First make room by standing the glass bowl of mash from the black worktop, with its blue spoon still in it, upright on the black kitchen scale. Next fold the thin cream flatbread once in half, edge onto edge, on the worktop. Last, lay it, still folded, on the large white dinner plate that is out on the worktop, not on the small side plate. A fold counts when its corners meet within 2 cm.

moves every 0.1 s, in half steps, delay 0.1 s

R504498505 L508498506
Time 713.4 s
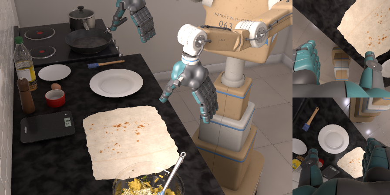C535 R481672633501600500588499453157t500404681i543593684m514593684r486593684l457593684e476639709 L537692515501600500412500548156t500597680i543407683m514407683r486407683l457407683e600645566

R504500505 L508502506
R502512504e497534488 L510512507e496502502
R503526502e495552486 L510528507e496524502
R503540502e497562488 L510544507e496534502
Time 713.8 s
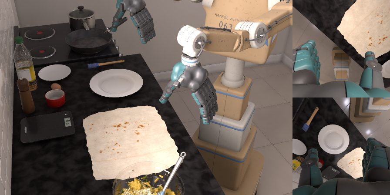C535 R481675633501600500588499453157t500404681i543593684m514593684r486593684l457593684e476639709 L537694515501600500412501548156t500597680i543407683m514407683r486407683l457407683e600645566

R502548504e497560493 L508550506e496536502
R504552505e498558496 L508552506e496538502
R504546505e497558493 L508546506e494536501
R504542505e496556492 L508542506e494534501
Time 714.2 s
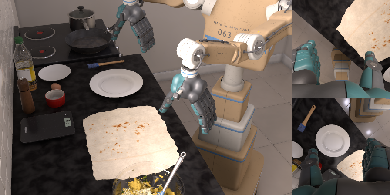C535 R481686633501600500588499453157t500404681i543593684m514593684r486593684l457593684e476649710 L537706515501600500412501548156t500597680i543407683m514407683r486407683l457407683e600657565

R504540505e496556492 L508542506e494534501
R504542505e497554493 L508544506e496536499
R502542504e497554493 L506542505e496534499
R504540505e496550495 L506540505e494534498
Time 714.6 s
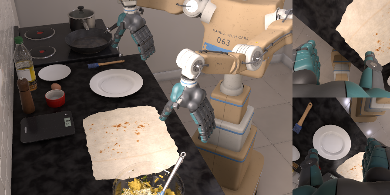C535 R481696633501600500588499453157t500404681i543593684m514593684r486593684l457593684e476656710 L537716515501600500412501547156t500597680i543407683m514407683r486407683l457407683e600669565

R504532505e497546493 L506532505e494530498
R504520505e497538493 L506518505e496518499
Re496526492 L506504505e496496502
R504496505
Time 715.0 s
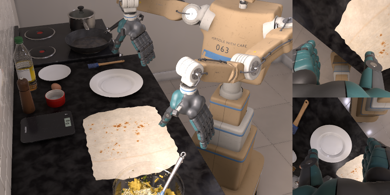C535 R481703633501600500588499453157t500404681i543593684m514593684r486593684l457593684e477662711 L537722515501600500412501548156t500597680i543407683m514407683r486407683l457407683e600679564

hold
hold
hold
R498498489494512498500t500503500i500497500m500497500r500497500l500497500 L506500495500496507500t500496500i500504500m500504500r500504500l500504500
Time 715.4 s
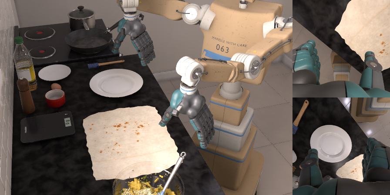C535 R481702633501600500588499453157t500404681i543593684m514593684r486593684l457593684e477661711 L537722515501600500412501548156t500597680i543407683m514407683r486407683l457407683e600679564

R491498469488528496500t500508500i500491500m500491500r500491500l500491500 L508502486500490517500t500491500i500509500m500509500r500509500l500509500
R482498440479550492500t500511500i500488500m500488500r500488500l500488500 L512510469500480527500t500488500i500512500m500512500r500512500l500512500
R475498415471568489500t500510500i500489500m500489500r500489500l500489500 L516512457501474536500t500489500i500511500m500511500r500511500l500511500
R471498400467580484500t500510499i500489500m500489500r500489500l500489500 L524512453503470544500t500490500i500511500m500511500r500511500l500511500
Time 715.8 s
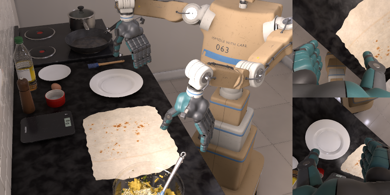C535 R477702623504599488572489431145t500412681i543583684m514583684r486583684l457583684e475668708 L538723510486599499408488538145t500588681i543417684m514417684r486417684l457417684e605686561

R471496393465586477500t500509499i500489500m500489500r500489500l500489500 L534510456503466547500t500490500i500511500m500511500r500511500l500511500
R472494391467586471500t500509499i500490499m500490499r500490499l500490499 L549512463504466550500t500490500i500511500m500511500r500511500l500511500
R472492391467586467500t500510499i500490499m500490499r500490499l500490499 L561510477504466550500t500490499i500511500m500511500r500511500l500511500
R475490391469584461500t500511500i500489500m500489500r500489500l500489500 L574510497505468548500t500491499i500511500m500511500r500511500l500511500
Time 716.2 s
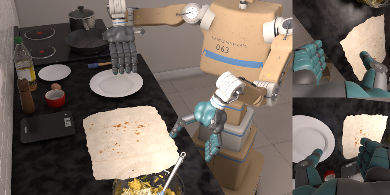C535 R470702599506592462513462409122t500423681i543570684m514570684r486570684l457570684e473681696 L545726501455589493412456515121t500576681i543430684m514430684r486430684l457430684e622707556

R479490392470582456500t500511500i500488500m500488500r500488500l500488500 L579508517506472546500t500491499i500511500m500511500r500511500l500511500
R484492392472580453500t500511500i500488500m500488500r500488500l500488500 L581510541507476545500t500490500i500511500m500511500r500511500l500511500
R487492392473578449500t500511500i500488500m500488500r500488500l500488500 L578508559510482541500t500489500i500511500m500511500r500511500l500511500
R492492391477574444500t500511500i500488500m500488500r500488500l500488500 L571506569510488534500t500488500i500511500m500511500r500511500l500511500
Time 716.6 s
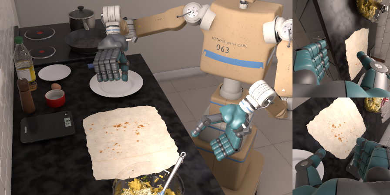C535 R465701575507581442446454430097t500434681i543557683m514557683r486557683l457557683e474693682 L561728506430570484429429496098t500566681i543443684m514443684r486443684l457443684e648731562

R498494390477572439500t500511500i500495500m500495500r500495500l500495500 L559504569509494526500t500489500i500511500m500511500r500511500l500511500
R505496387480570436500t500511500i500495500m500495500r500495500l500495500 L539504555507498517500t500489500i500512500m500512500r500512500l500512500
R510498387482568433500t500505500i500499500m500499500r500499500l500499500 L523502536505500511500t500488500i500512500m500512500r500512500l500512500
R520500386483566431500t500505500i500496500m500496500r500496500l500496500 L512500518503500507500t500488500i500511500m500511500r500511500l500511500
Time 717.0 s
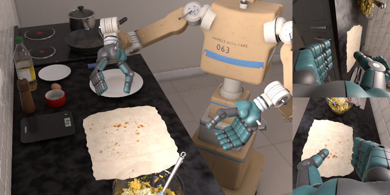C535 R465700551507569428404484476078t500445681i543548684m514548684r486548684l457548684e479703664 L571729519421558483443419489073t500555681i543456684m514456684r486456684l457456684e669743574

R529500388484564429500t500502500i500498500m500498500r500498500l500498500 Lt500488500i500506500m500506500r500506500l500506500
R539498390485562428500t500505500i500497500m500497500r500497500l500497500 Lt500488500i500504500m500504500r500504500l500504500
R548498389488558427500t500505500 Lt500497499i500503499m500503499r500503499l500503499
R558502392491554427500t500507499i500497500m500497500r500497500l500497500 L504496501t500491498i500506499m500506499r500506499l500506499
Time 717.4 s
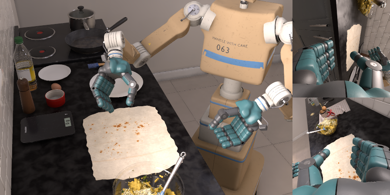C535 R472701523505557418413544525071t500449681i543546684m514546684r486546684l457546684e492710641 L572730520420557483444418489052t500542681i543465684m514465684r486465684l457465684e671745576

R566502397491550427500t500515498i500493499m500493499r500493499l500493499 Lt500496500i500501500m500501500r500501500l500501500
R575500403493546431500t500502500i500499500m500499500r500499500l500499500 Lt500494499i500502500m500502500r500502500l500502500
R580498410494542434500t500498500i500502500m500502500r500502500l500502500 Lt500488498i500504499m500504499r500504499l500504499
R584498418494538439500 Lt500499500i500498500m500498500r500498500l500498500
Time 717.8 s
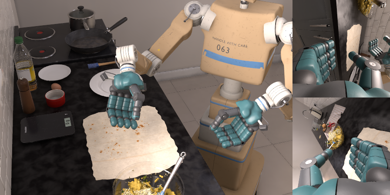C535 R485702504505551414453577543060t500456680i543542683m514542683r486542683l457542683e503711629 L572730520419557483444418489045t500538680i543467683m514467683r486467683l457467683e671744575

R579500428495532445500i500502500m500502500r500502500l500502500 Lt500501501
R562498448498522459500t500498500
R539498469499514474500
R518494488498508489500
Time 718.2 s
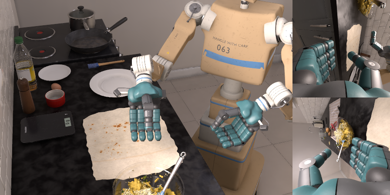C535 R500703489506548412495588547067t500452680i543545683m514545683r486545683l457545683e517711616 L572730520419557483444418489045t500536680i543466683m514466683r486466683l457466683e671744575

hold
hold
hold
hold
hold
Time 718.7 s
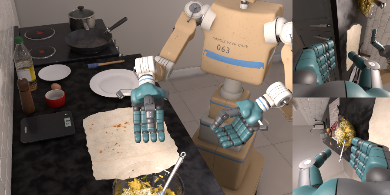C535 R501703488505547412497588547067t500452680i543545683m514545683r486545683l457545683e517711616 L572730520419557483444418489045t500537680i543466683m514466683r486466683l457466683e672744575

L499496504
R500494507 L499494504
L499494504
hold
R499496504
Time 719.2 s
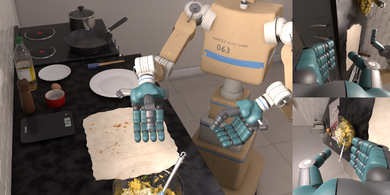C535 R501703489505547412497588547067t500452680i543545683m514545683r486545683l457545683e517711616 L572729520419557483444418489045t500537680i543466683m514466683r486466683l457466683e671744575

hold
R499500502t500504500i500496500m500496500r500496500l500496500
R502508494500502500500i500498500m500498500r500498500l500498500
R503522482501504498500t500501500i500499500m500499500r500499500l500499500
R505542469501508498500t500502500i500499500m500499500r500499500l500499500
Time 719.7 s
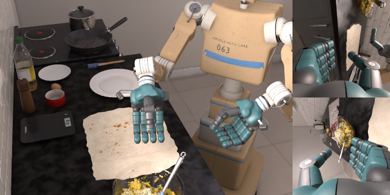C535 R501704487504547412497588547063t500454680i543543683m514543683r486543683l457543683e518712616 L572729520419557483444418489045t500537680i543466683m514466683r486466683l457466683e671744575

R505556459500510500500t500510499i500495500m500495500r500495500l500495500
R506564455500512500500t500502500i500497500m500497500r500497500l500497500
R506558455500510500500t500507499i500497499m500497499r500497499l500497499
R504548461500508500500t500498501i500501500m500501500r500501500l500501500
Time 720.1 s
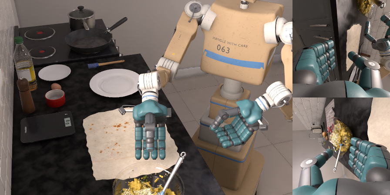C535 R501717478499548412501588548056t500458680i543540684m514540684r486540684l457540684e523711612 L572729520419557483444418489045t500537680i543466683m514466683r486466683l457466683e671744575

R501538468i500501500m500501500r500501500l500501500
R500528476
R500522483t500498500
R500512490
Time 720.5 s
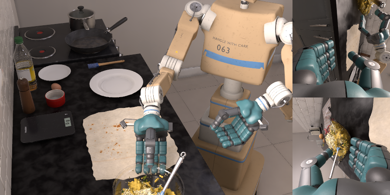C535 R501726470497548412502588548057t500457681i543540683m514540683r486540683l457540683e527705608 L572729520419557483444418489045t500537680i543466683m514466683r486466683l457466683e671744575

R501506496
hold
hold
hold
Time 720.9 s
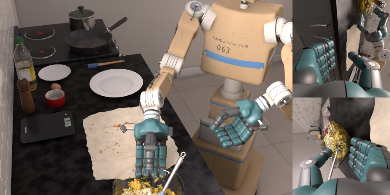C535 R501728468496548412502588548058t500457680i543540683m514540683r486540683l457540683e528702606 L572729520419557483444418489045t500537680i543466683m514466683r486466683l457466683e671744575

hold
Rt500504500i500496500m500496500r500496500l500496500
Rt500505500i500495500m500495500r500495500l500495500
hold
Rt500505500i500495500m500495500r500495500l500495500
Rt500505500i500495500m500495500r500495500l500495500
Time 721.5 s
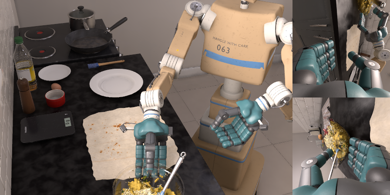C535 R501728468496548413502588548051t500460680i543536683m514536683r486536683l457536683e528702606 L572729520419557483444418489045t500537680i543466683m514466683r486466683l457466683e671744575

Rt500505500
Rt500505500i500496500m500496500r500496500l500496500
Rt500505500i500496500m500496500r500496500l500496500
Rt500505500i500496500m500496500r500496500l500496500
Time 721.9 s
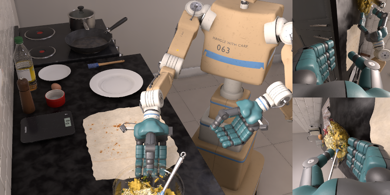C535 R501728468496548413502588548041t500464680i543531683m514531683r486531683l457531683e528702606 L572729520419557483444418489045t500537680i543466683m514466683r486466683l457466683e671744575

Rt500505500i500496500m500496500r500496500l500496500
Rt500505500i500496500m500501500r500496500l500496500
Rt500505500i500495500r500495500l500495500
Rt500505500
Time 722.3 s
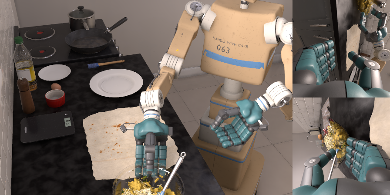C535 R501728468496548413503587548032t500470680i543527683m514528683r486527683l457527683e528702606 L572729520419557483444418489045t500537680i543466683m514466683r486466683l457466683e671744575

Rt500505500i500495500r500500501l500495500
Rt500505500i500495500r500501500l500495500
Rt500505500
Rt500505500i500494500l500494500
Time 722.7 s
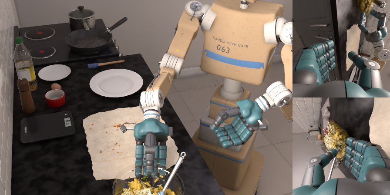C535 R501728468496549413503587548027t500474680i543527684m514527684r486527684l457527684e528702606 L572729520419557483444418489045t500537680i543466683m514466683r486466683l457466683e671744575

Rt500505500
Rt500505500
Rt500505500
Rt500505500i500499500l500499500
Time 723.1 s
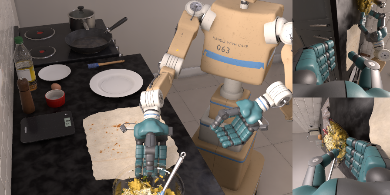C535 R501728468496549413503587549022t500479680i543527684m514527684r486527684l457527684e528702606 L572729520419557483444418489045t500537680i543466683m514466683r486466683l457466683e671744575

Rt500505500
Rt500505500
Rt500505500
Rt500505500
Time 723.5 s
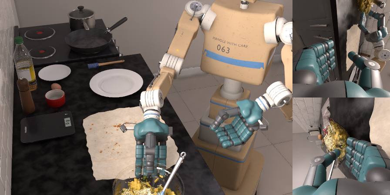C535 R501728468496548413502587548018t500485680i543528684m514528684r486528684l457528684e528702606 L572729520419557483444418489045t500537680i543466683m514466683r486466683l457466683e671744575

Rt500502499i500497499m500497499r500497499l500497499
Rt500503498
Rt500503498i500495499m500495499r500495499l500495499
R503494507t500504498
hold
Rt500504498i500496499l500496499
Rt500505498m500496499r500496499
Rt500506498
Ri500495499m500495499r500495499l500495499
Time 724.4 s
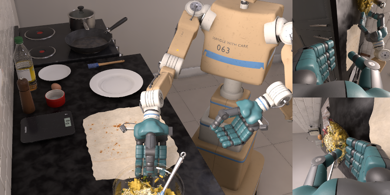C535 R501728468496549413503587549012t500489679i543526684m514526684r486526684l457526684e528702606 L572729520419557483444418489045t500537680i543466683m514466683r486466683l457466683e671744575

hold
R503492507t500507498m500494499 L500494503
R503484507e502474494 L500486503e491488496
R503470507t500508496i500494498m500494498r500494498l500494498e502460494 L499474504e490476497
R503452507e502444494 L499462504e488462499
R504438508e502438494 L499452504e490454497
